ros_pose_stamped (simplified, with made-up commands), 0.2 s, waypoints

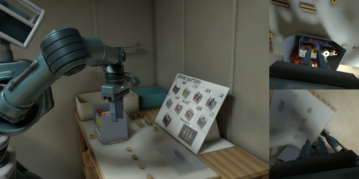R 366 -209 1000, -2 1 -100, -71 -70 1, 28. L 445 125 930, -1 0 -100, -4 -100 0, 19. Base. Camera 158 -999 1289, 32 92 -23, 94 -34 -5
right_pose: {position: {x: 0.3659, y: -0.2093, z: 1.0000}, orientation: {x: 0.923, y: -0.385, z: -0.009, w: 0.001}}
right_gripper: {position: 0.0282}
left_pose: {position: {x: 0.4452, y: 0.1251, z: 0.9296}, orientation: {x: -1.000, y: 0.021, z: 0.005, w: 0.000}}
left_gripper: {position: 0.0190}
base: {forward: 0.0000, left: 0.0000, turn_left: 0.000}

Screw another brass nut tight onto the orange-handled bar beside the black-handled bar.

right_pose: {position: {x: 0.3659, y: -0.2089, z: 0.9999}, orientation: {x: 0.923, y: -0.385, z: -0.009, w: 0.001}}
left_pose: {position: {x: 0.4455, y: 0.1266, z: 0.9291}, orientation: {x: -0.968, y: 0.250, z: 0.005, w: 0.002}}
left_gripper: {position: 0.0000}
base: {forward: -0.0002, left: 0.0001, turn_left: 0.001}
